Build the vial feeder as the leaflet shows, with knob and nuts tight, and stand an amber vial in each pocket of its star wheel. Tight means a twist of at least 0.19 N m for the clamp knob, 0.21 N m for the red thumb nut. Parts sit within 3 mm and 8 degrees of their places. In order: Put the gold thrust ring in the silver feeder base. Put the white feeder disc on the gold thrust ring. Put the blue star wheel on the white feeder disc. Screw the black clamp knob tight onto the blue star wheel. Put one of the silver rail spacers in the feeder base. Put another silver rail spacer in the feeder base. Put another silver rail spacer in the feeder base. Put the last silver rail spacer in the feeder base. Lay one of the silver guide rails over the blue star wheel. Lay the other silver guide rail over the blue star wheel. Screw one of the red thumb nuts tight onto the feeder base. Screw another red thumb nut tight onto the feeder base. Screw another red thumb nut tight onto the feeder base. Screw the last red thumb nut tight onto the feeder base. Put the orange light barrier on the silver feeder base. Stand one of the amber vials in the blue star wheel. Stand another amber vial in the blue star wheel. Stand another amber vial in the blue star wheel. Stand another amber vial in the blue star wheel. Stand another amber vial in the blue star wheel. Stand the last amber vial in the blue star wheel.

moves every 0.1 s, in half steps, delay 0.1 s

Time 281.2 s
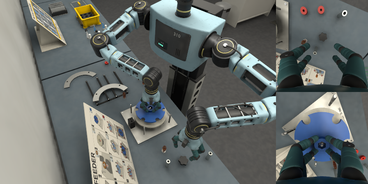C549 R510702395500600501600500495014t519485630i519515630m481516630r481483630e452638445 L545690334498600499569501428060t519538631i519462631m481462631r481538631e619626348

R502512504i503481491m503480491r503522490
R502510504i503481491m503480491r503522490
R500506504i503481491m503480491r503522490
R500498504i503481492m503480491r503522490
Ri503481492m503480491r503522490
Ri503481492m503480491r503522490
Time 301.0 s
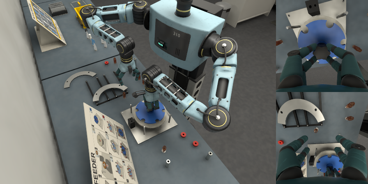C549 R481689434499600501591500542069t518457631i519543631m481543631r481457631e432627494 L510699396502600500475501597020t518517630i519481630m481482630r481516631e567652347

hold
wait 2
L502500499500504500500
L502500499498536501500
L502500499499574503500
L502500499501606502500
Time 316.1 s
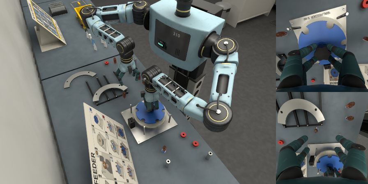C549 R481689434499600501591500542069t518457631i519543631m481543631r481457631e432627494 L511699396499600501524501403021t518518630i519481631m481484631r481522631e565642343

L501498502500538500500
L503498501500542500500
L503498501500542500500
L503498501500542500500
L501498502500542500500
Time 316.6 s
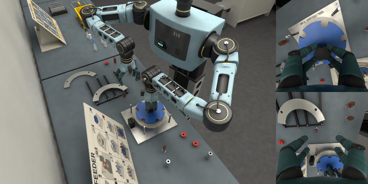C549 R481689434499600501591500542069t518457631i519543631m481543631r481457631e432627494 L511699396499600501503501400021t518518630i519481631m481484631r481522631e564641343

L501498502500544500500
L501498502500544500500
L501498502500544500500
L501498502500542500500
L501498502500542500500
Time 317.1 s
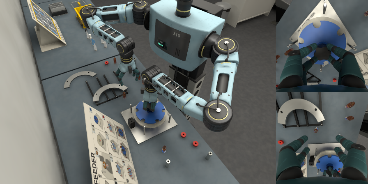C549 R481689434499600501591500542069t518457631i519543631m481543631r481457631e432627494 L511699396500600501471501404021t518518630i519481631m481484631r481522631e564640342

L501498502500542500500
L500498500500542500500t500495499i500508498m500507498r500491498
L500498500500542500500i500509497m500508497r500490497
L501498502501542502500t500494498i500510497m500509497
L501498502501542502500
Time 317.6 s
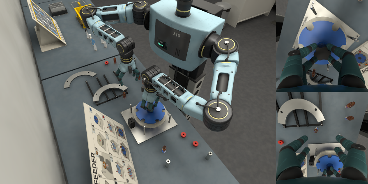C549 R481689434499600501591500542069t518457631i519543631m481543631r481457631e432627494 L511699396500600502445501417021t518518630i519481631m481484631r481521631e563638342

L501498502500536500500
L501498502498524501500
Lt500496499i500509497m500508497r500492498
Lt500497499i500508498m500507498r500493498
Lt500496499i500509497r500492498
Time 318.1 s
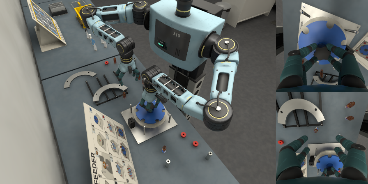C549 R481689434499600501591500542069t518457631i519543631m481543631r481457631e432627494 L511699396500600501429501430020t519517630i519481631m481484631r481521631e563638342

Lt500495499i500510497m500509497r500491498
hold
L501498502500516500500
L501498502500546500500r500491497
L500498500500574500500t500495498
L500498500500590500500t500497499i500507498m500506498r500494498
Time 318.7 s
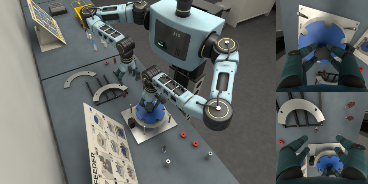C549 R481689434499600501591500542069t518457631i519543631m481543631r481457631e432627494 L511699395500600501420501440021t519517631i519481631m481484631r481521631e563637342

L502498499500596500500i500508498r500493498
L502498499500598500500t500496499i500509497m500508497r500492498
L500498500500600500500i500510497m500509497
L503498501502600499500t500495498i500511496r500491497
L503498501502600499500
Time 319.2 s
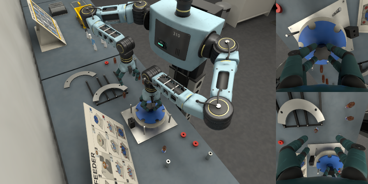C549 R481689434499600501591500542069t518457631i519543631m481543631r481457631e432627494 L510699395501600501400501501021t519517631i519480631m481484631r481521631e563635342

L503498501500584500500
L503498501500554500500i500510497
hold
Lt499497499i500507498m500506498r500494498
hold
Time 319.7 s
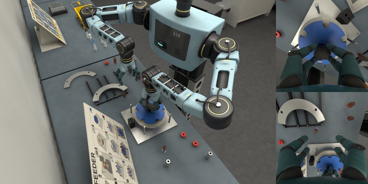C549 R481689434500600501591500542069t518457631i519543631m481543631r481457631e432627494 L510699395502600501410502543020t519517630i519481631m481484631r481521631e562633341

hold
Lt500496499i501508498m501507498r501492498
Lt500498500i500504499m500503499r500496499
Lt501500500i500499500m500499500r500500501
Lt500502500i500498500m500498500r500502500
L503500501t500504500i500496500m500496500r500504500
hold
Li500498500r500502500
Lt500502500i500499500m500496500r500499500
Li500499500m500496500
hold
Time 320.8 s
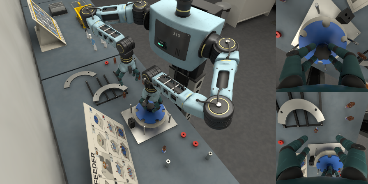C549 R481689434499600501591500542069t518457631i519543631m481543631r481457631e432627494 L510699395502600501410501543029t519523631i519477631m481479631r481525631e563633341

Lt500501500
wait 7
L501498502500486500500
L501498502500462500500
L501500502500438500500
L501500502500424500500
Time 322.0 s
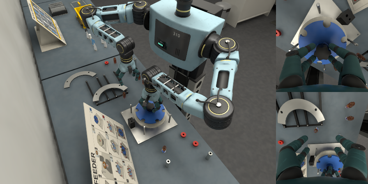C549 R481689434499600501591500542069t518457631i519543631m481543631r481457631e432627494 L510699395502600501409502540032t519524631i519476631m481476631r481524631e563633341

L500500500500416500500
L500500500498416501500
L500500500498414501500
L503500501500416500500
L503498501500414500500
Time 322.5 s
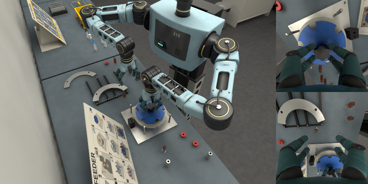C549 R481689434499600501591500542069t518457631i519543631m481543631r481457631e432627494 L510699395501600501401501484032t519524631i519476631m481475631r481524631e563636342

L503498501500428500500
hold
L501500502500478500500
hold
hold
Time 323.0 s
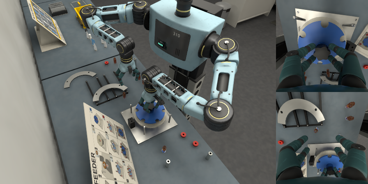C549 R481689434499600501591500542069t518457631i519543631m481543631r481457631e432627494 L510699395500600502417501445032t519524631i519476631m481476631r481524631e564638342

hold
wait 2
Lt500496500i500505500m500505500r500495500
hold
Lt500496500m500505500r500495500
Lt500496500i500499500m500505500r500498500
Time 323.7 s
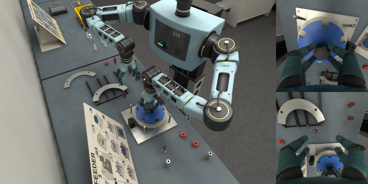C549 R481689434499600501591500542069t518457631i519543631m481543631r481457631e432627494 L510699395501600502417502444026t519521631i519478631m481479631r481521631e564638342

Lt500496500i500499500m500505500r500500499
Lt500496500m500505500
Lt500496500m500500499
Lt500498499i500504499m500504498r500495499
Lt500496498i500509497m500509497r500490498
Li500508498m500509498r500492499
Lm500508498r500493498
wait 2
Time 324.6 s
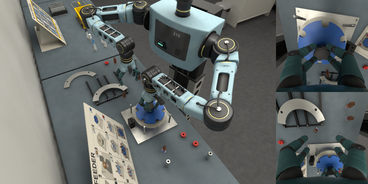C549 R481689434499600501591500542069t518457631i519543631m481543631r481457631e432627494 L510699395501600502417502444021t519517630i519479631m481483631r481520631e564638342

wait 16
L503498501500518500500
L503498501500548500500
L503498501500578500500
L503500501500596500500
L503500501500604500500
L503498501500606500500t500496499i500508498m500509497r500491498
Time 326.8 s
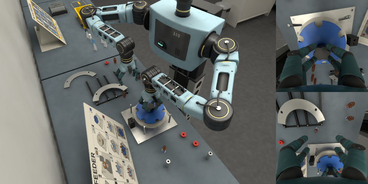C549 R481689434500600501591500542069t518457631i519543631m481543631r481457631e432627494 L510699395501600502404502473021t519517630i519479631m481483631r481520631e563637342

L503498501500590500500i500509497r500490497
L503498501500558500500t500495498i500510497m500510496
Li500509497m500510497
Lt500496499i500507498m500508498r500491498
Lt500497499i500506498m500506498r500492498
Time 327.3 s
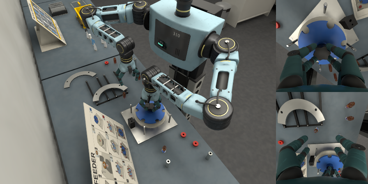C549 R481689434500600501591500542069t518457631i519543631m481543631r481457631e432627494 L510699395502600501403502526021t519517630i519480631m481483631r481520631e563635342

hold
Lt500496499i500507498m500507497
Lt500498499i500504499m500504499r500496499
Lt499500500i500501500m500500501r500500501
Lt500502500i500498500m500498500r500502500
Lt500504500i500496500m500496500r500504500
Lt500504500i500496500r500504500
Lt500503500m500497500r500503500
L501500502t500503500i500500499m500496500r500500499
Li500501500
Li500501500
hold
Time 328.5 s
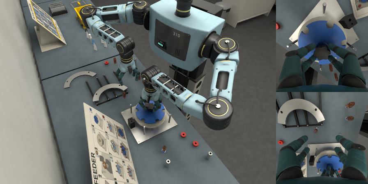C549 R481689434499600501591500542069t518457631i519543631m481543631r481457631e432627494 L510699396502600501404502527031t519524631i519476631m481476631r481524631e563635342

Lt500501500
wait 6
L503498501499502503500t500507500i500493500m500493499r500507500
L503498501500494504500
L503500501499458503500
L504500503499416503500m500497500
L502500504500382500500
L501498502500366500500
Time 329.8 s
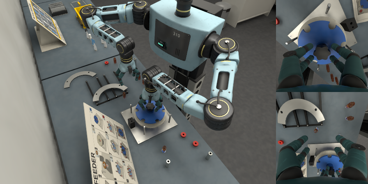C549 R481689434499600501591500542069t518457631i519543631m481543631r481457631e432627494 L510699395501600501401500510045t519531631i519470631m481469631r481530631e563636342

L503500501500360500500
L503500501500360500500
L503500501500358500500
L500498500500358500500
L500498500500358500500
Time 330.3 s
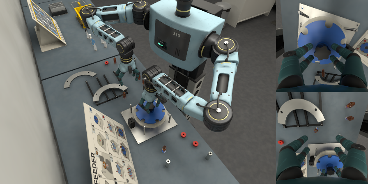C549 R481689434500600501591500542069t518457631i519543631m481543631r481457631e432627494 L511699396499600501425500433045t519531631i519469631m481469631r481531630e564641343

L500500500500358500500
L502500499500360500500
L502502499500360500500
L503500501500358500500
L503500501500358500500
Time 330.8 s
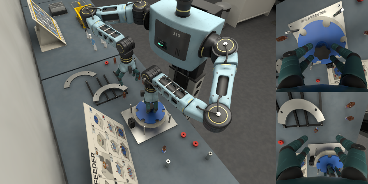C549 R481689434500600501591500542069t518457631i519543631m481543631r481457631e432627494 L511699396499600500521500402045t519531631i519469631m481469631r481531630e566646344

L503498501500358500500
L503498501500358500500
L503500501500358500500
L503500501500358500500
L503500501500360500500e505522511
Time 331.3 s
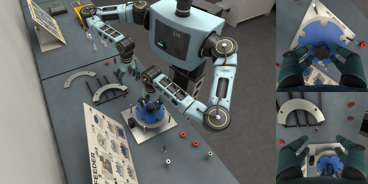C549 R481689434500600501591500542069t518457631i519543631m481543631r481457631e432627494 L511699396500600499592500462045t519531631i519469631m481469631r481531630e567652346

L503500501500360500500e504506503
L503500501500358500500e503504501
L503500501500358500500e502498499
L503500501500358500500e503500501
L502498499498358501500e504506503
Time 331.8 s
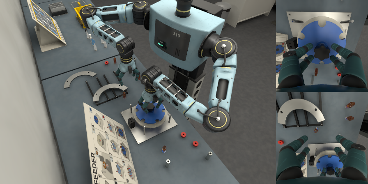C549 R481689434500600501591500542069t518457631i519543631m481543631r481457631e432627494 L510699397501600500584500554045t519531631i519469631m481469631r481531630e568655348

L502498499498358501500e502500499
L502500499500358500500e501504502
L501500502500358500500e503510505
L501500502500366500500
L501500502500402500500
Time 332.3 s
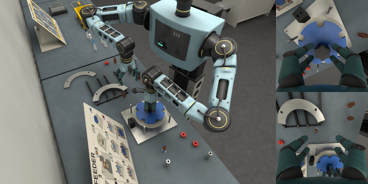C549 R481689434500600501591500542069t518457631i519543631m481543631r481457631e432627494 L510699396501600500504500600045t519531631i519469631m481469631r481531630e569655348

hold
L503500501500476500500
hold
hold
hold
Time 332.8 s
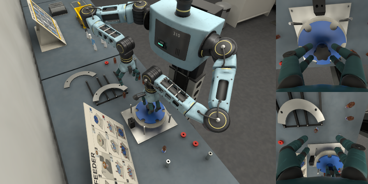C549 R481689434499600501591500542069t518457631i519543631m481543631r481457631e432627494 L510699396501600501461500592045t519531631i519469631m481469631r481531630e569658349

Lt500496500i500505500m500505500r500496500
L502498504
L503498505t500496500
Lt500496500i500505500m500505500r500496500
Lt500496500i500505500m500505500r500496500
Lt500496500i500505500m500505500
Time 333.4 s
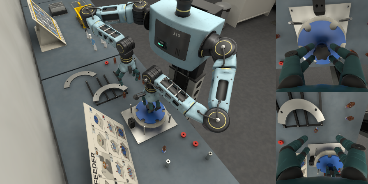C549 R481689434499600501591500542069t518457631i519543631m481543631r481457631e432627494 L510699396501600500461500592036t519527631i519474631m481474631r481527631e569658349

L503500501t500496500i500505500m500505500r500496500
Lt500496500i500504500m500505500r500496500
Lt500496500i500504500m500505500
Lt500496500i500499500m500505500r500496500
Lt500496501i500499500m500499500r500496501
